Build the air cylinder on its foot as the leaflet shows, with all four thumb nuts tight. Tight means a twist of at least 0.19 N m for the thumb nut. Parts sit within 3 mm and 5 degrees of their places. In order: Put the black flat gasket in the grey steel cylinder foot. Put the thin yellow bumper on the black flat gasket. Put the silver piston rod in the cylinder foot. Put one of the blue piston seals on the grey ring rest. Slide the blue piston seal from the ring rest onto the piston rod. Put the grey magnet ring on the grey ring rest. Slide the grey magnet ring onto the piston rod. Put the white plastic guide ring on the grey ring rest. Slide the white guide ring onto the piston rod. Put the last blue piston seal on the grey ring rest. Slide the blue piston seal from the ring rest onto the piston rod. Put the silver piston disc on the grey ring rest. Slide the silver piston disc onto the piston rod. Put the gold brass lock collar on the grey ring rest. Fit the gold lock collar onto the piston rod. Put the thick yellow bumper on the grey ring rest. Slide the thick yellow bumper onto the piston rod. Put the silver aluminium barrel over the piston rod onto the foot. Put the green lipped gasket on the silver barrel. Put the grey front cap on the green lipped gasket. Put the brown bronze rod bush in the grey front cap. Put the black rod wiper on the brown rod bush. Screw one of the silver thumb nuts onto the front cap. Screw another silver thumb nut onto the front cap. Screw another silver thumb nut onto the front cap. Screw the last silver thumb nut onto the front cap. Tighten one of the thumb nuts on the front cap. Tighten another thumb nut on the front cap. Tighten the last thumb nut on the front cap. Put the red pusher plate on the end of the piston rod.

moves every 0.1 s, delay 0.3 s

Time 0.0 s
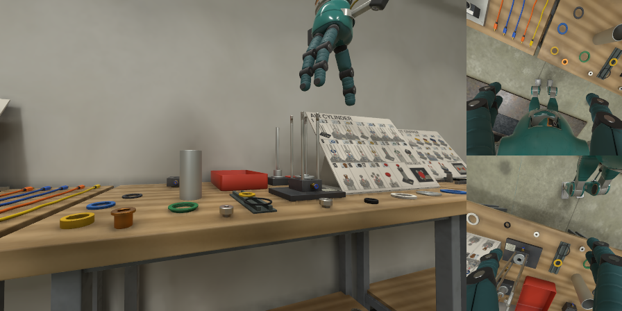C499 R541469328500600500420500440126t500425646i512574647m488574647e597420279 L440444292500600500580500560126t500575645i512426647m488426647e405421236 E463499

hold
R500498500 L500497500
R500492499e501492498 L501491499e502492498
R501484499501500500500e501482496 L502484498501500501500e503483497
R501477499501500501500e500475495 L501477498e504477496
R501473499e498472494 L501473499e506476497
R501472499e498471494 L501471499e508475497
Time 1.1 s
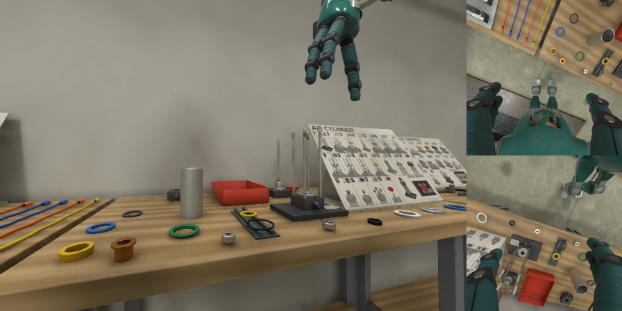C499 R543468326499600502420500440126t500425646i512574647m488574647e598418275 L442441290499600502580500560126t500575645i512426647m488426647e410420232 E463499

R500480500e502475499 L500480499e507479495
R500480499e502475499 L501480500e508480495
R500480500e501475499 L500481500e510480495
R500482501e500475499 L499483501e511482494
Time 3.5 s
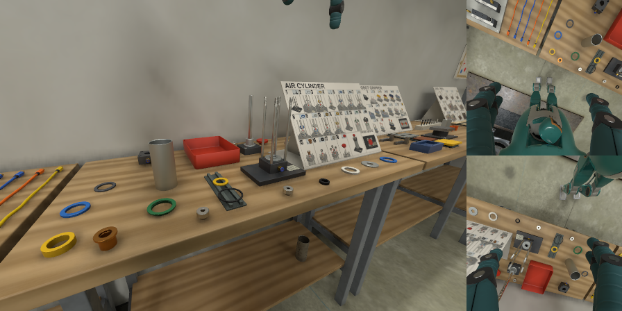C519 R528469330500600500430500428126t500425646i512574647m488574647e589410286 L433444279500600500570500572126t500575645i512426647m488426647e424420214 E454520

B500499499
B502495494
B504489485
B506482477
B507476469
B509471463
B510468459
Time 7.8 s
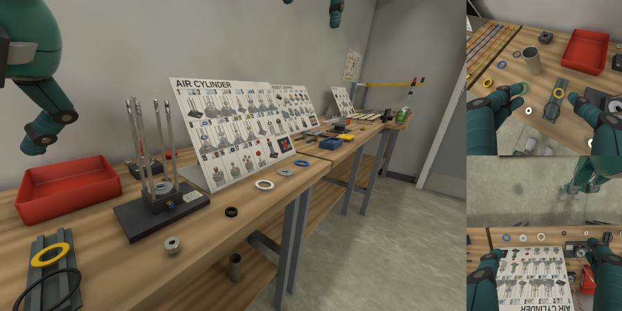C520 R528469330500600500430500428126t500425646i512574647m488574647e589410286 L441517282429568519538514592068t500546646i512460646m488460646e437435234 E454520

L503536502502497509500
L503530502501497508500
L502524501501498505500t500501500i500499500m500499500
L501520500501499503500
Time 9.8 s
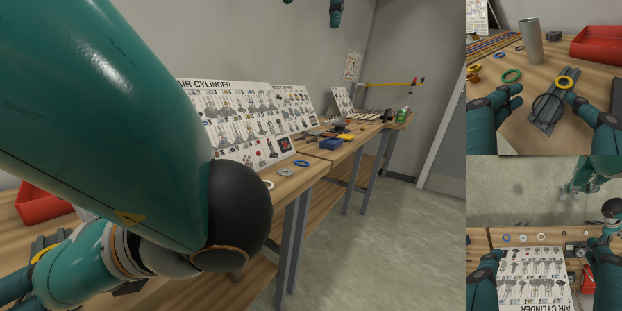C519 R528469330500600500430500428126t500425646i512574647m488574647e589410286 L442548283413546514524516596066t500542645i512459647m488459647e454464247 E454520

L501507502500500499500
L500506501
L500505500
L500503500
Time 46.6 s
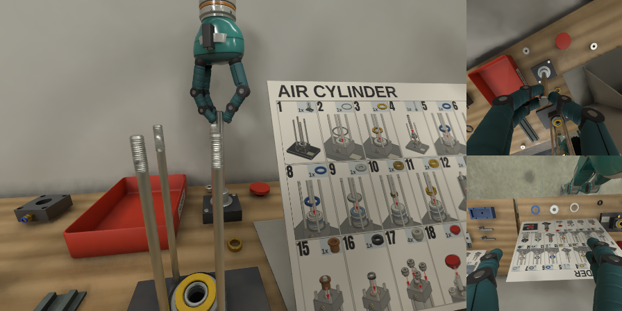C517 R585471289500600500401500485126t500425646i512574647m488574647e607412217 L489506334500600500593500464005t500514645i512494645m488490646e446450273 E491517

Lt500479489i500505498m500523489
L500500500
L500501500i500503499
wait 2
L500497500i500503499m500524488
L500492500
L501487500
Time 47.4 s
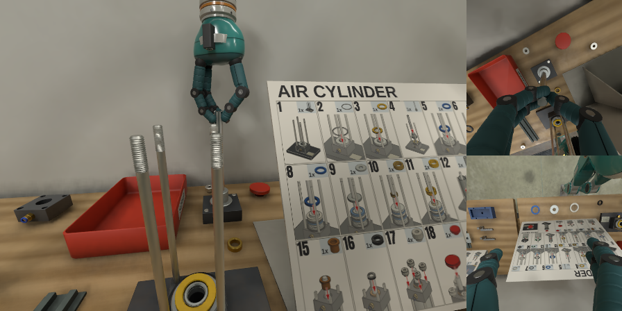C517 R585471289500600500401500485126t500425646i512574647m488574647e607412217 L489506334500600500593500464000t500511644i512501642m488489646e446450273 E491517

L501483500
L501480500
L500479500
L499479498i500502500m500525487
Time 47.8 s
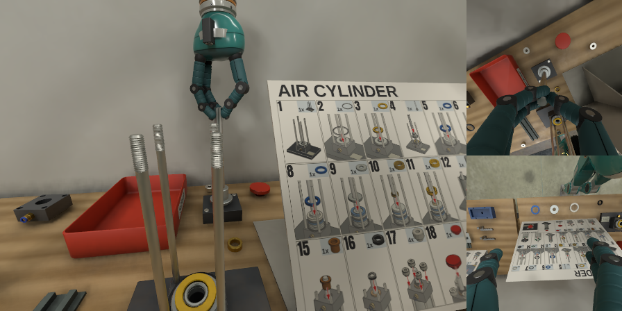C517 R585470289500600500401500485126t500425646i512574647m488574647e607412217 L489503333500600500593500464000t500511644i512500643m488489646e447448272 E491517

L497479495
L496477491
L496477488
L496476486
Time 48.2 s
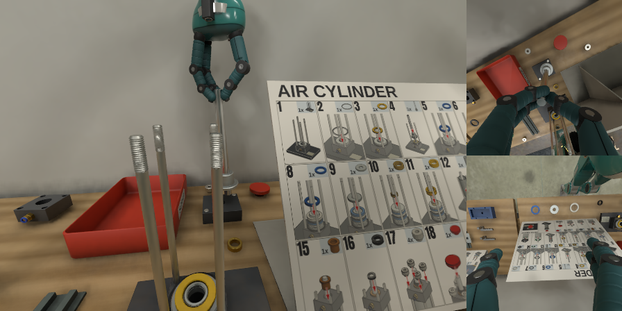C517 R585471289500600500401500485126t500425646i512574647m488574647e607412217 L489494333500600500593500464000t500511644i512500643m488489647e448444271 E491517

L496476484m500526486
L497474481
L497472479
L497471478500501500500
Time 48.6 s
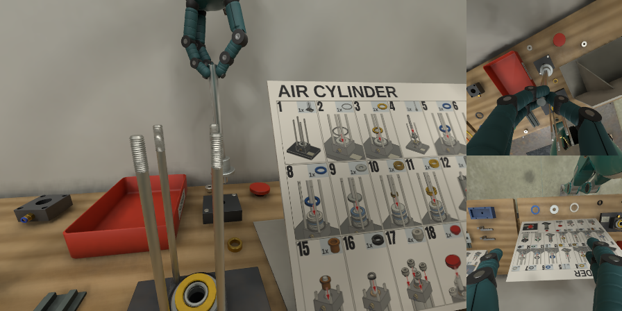C517 R585470289500600500401500485126t500425646i512574647m488574647e607412217 L488485328500600500593500464000t500511644i512500643m488489647e442438269 E491517

L497472476e486479487
L497471474i500501500m500527485
L496469472
L496468468
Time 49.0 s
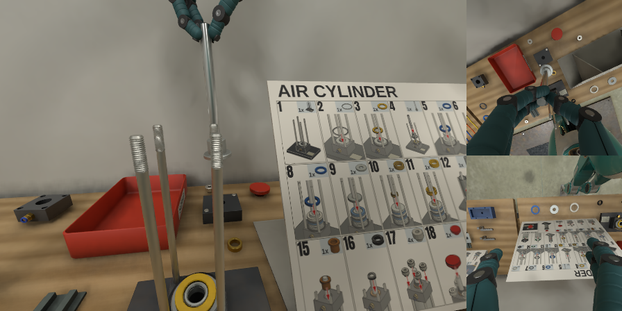C517 R585471289500600500401500485126t500425646i512574647m488574647e607412217 L486473319500600501593500463000t500511644i512500643m488489647e436429264 E491517

L497467465
L500470463
L503475462
L504482464
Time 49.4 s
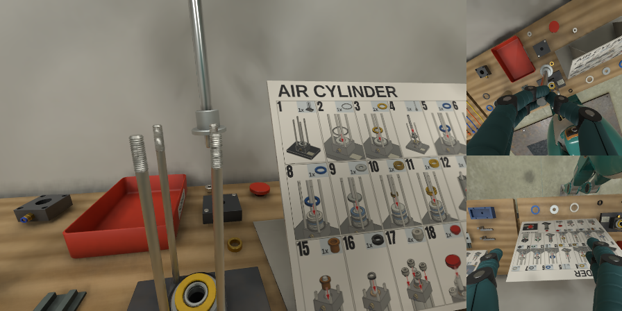C517 R585471289500600500401500485126t500425646i512574647m488574647e607412217 L485460306500600501593500463000t500510644i512500644m488489647e429421258 E491517

L504487467i500500501m500528484e492487486
L503495471
L502501475
L502509483
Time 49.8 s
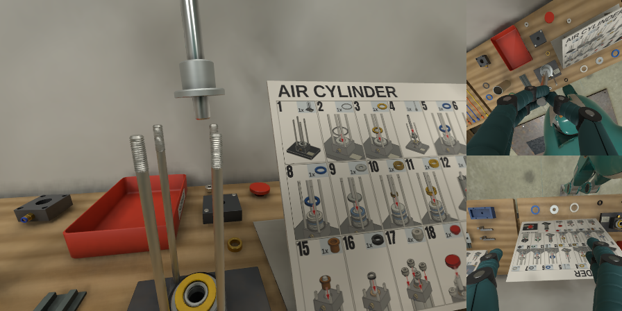C517 R585471289500600500401500485126t500425646i512574647m488574647e607412217 L486451290500600501593501463000t500510644i512500644m488489647e425414252 E491517

L502513490
L501510496
L500503499500501500500
hold
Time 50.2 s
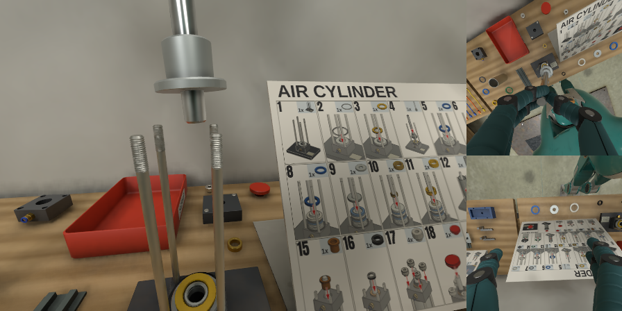C517 R585471289500600500401500485126t500425646i512574647m488574647e607412217 L487453280500600500593501463000t500510644i512499644m488489647e421414250 E491517

hold
Li500499501m500529483
hold
L501500500500500503500
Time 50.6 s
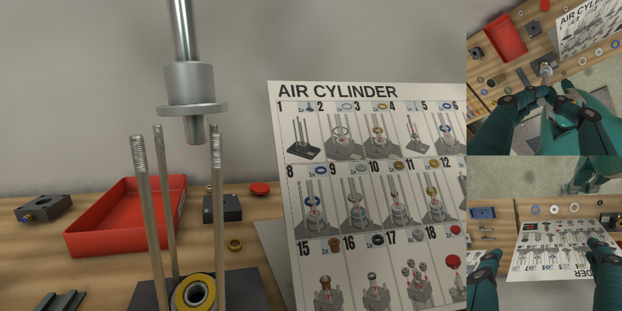C517 R585470289500600500401500485126t500425646i512574647m488574647e607412217 L487455280500600501593501462000t500510644i512499644m488489647e421414250 E491517

L503502500500500506500
L503503500500500505500
L501503500
L499504500
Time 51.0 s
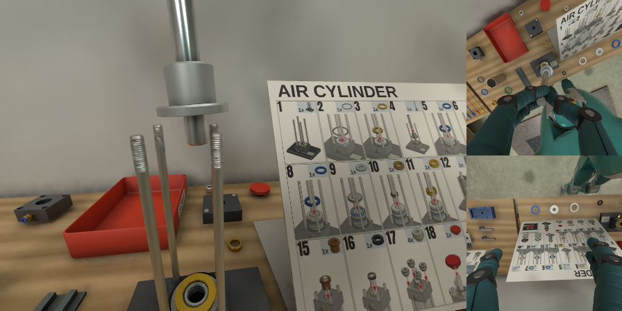C517 R585470289500600500401500485126t500425646i512574647m488574647e607412217 L487455280497600500592503462000t500510644i512499644m488489647e424414250 E491517

L499504500
L500503500
L501503500
L500504500
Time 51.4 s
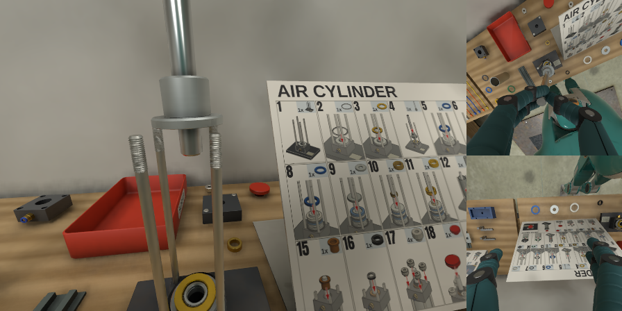C517 R585471289500600500401500485126t500425646i512574647m488574647e607412217 L487457280494600500592506462000t500510644i512499644m488489647e424414251 E491517

L500504500t500481489i500498501m500529481
hold
Lm500527483
hold
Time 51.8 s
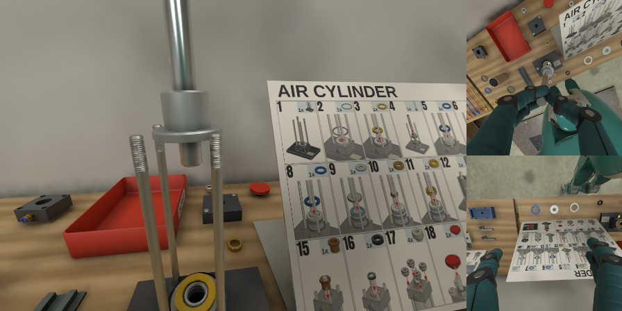C517 R585471289500600500401500485126t500425646i512574647m488574647e607412217 L487459280494600500592506462000t500510644i512499644m488489647e423415252 E491517

hold
hold
hold
L500498500
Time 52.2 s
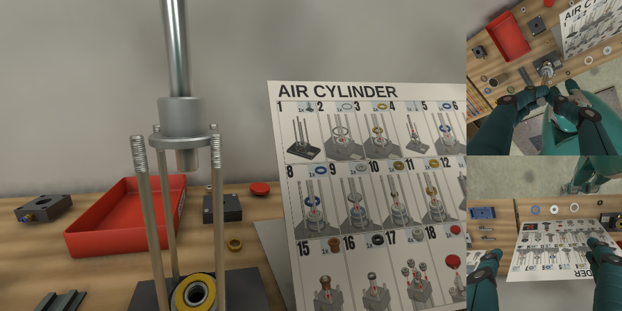C517 R585471289500600500401500485126t500425646i512574647m488574647e607412217 L487460280494600500592506462000t500510644i512499644m488489646e423415252 E491517

hold
Lt500481490i500497502m500528483
hold
hold
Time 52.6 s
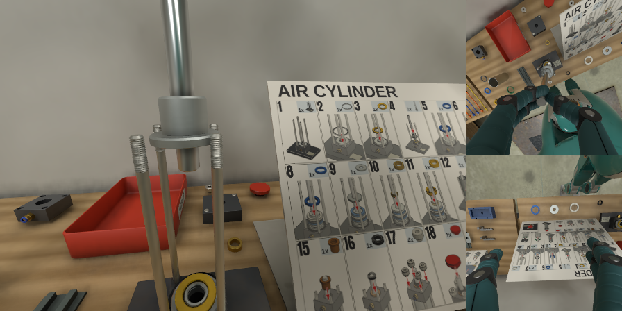C517 R585471289500600500401500485126t500425646i512574647m488574647e607412217 L487459280494600500592506462000t500510644i512499644m488489646e423415252 E491517

L500504499501500501500
L500510498502500502500
L500514498e498500499
L499515499
L499518499
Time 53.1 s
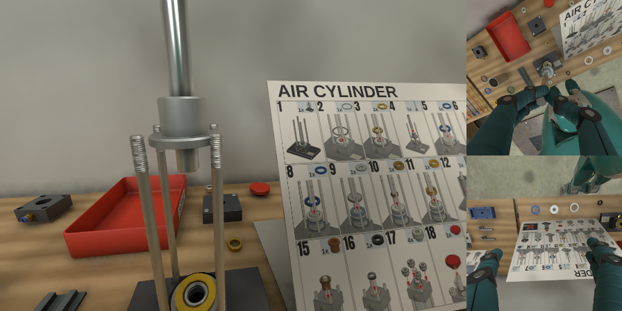C517 R585471289500600500401500485126t500425646i512574647m488574647e607412217 L487461280493600501592507462000t500510644i512499644m488489646e423415252 E491517

L499522500
L500523501
L501524500
L501525499
